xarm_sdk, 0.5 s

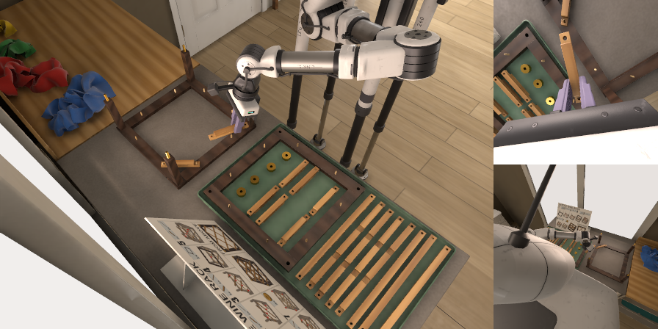R 611 13 128, 24 -9 -97, -38 -93 -1, 15. Base. Camera 1024 527 934, -35 -41 -84, -72 70 -4
arm.set_servo_cartesian([611.3, 12.5, 128.1, -179.6, -14.8, -22.1])
arm.set_gripper_position(117)
base.move(0.0, 0.0, 0.0)

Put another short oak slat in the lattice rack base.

arm.set_servo_cartesian([585.0, -113.4, 114.5, -180.0, -15.1, -32.9])
arm.set_gripper_position(0)
